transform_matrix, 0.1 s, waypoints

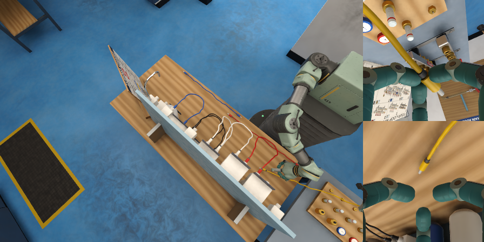R 489 46 118, 12 -28 -95, 97 22 6, 24, tips 0 -20 132, 18 10 132, -17 10 132. L 411 442 305, 7 66 -74, -100 3 -6, 7, tips 0 15 133, 7 -7 132, -5 -9 131. Base. Camera 910 -277 1301, -20 -26 -94, -69 72 -5
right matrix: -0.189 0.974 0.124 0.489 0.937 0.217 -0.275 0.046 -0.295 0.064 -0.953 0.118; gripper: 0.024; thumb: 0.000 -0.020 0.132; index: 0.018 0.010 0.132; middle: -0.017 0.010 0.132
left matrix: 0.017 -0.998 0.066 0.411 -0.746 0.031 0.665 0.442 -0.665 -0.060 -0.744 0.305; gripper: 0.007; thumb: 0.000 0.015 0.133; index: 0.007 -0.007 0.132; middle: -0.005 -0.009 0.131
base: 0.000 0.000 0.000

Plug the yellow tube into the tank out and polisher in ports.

right matrix: -0.191 0.973 0.126 0.492 0.937 0.219 -0.271 0.048 -0.292 0.066 -0.954 0.117; thumb: 0.000 -0.020 0.133; index: 0.017 0.010 0.132
left matrix: 0.018 -0.998 0.067 0.410 -0.745 0.032 0.667 0.442 -0.667 -0.062 -0.742 0.300; gripper: 0.000; thumb: 0.000 0.004 0.126; index: -0.004 0.002 0.123; middle: 0.003 0.001 0.123
